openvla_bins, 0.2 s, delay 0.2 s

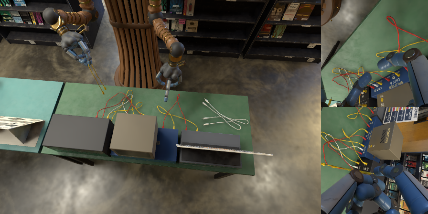R -400 -244 1066, 56 78 28, -47 57 -67, 0, tips 0 17 153, 11 0 177, 0 -24 111, -10 1 176. L 43 -143 1278, -17 62 77, 98 18 7, 26, tips 0 22 163, 146 0 157, 0 -23 163, -144 0 159. Base. Camera 2061, -3 -41 -91

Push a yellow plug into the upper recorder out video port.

125 129 128 128 129 128 0 128 128 130 128 128 128 128 128 128 128 128 128 126 128 128 128 129 128 34 128 128 128 128 128 128 128 128 128 128 128 128 141 97 128
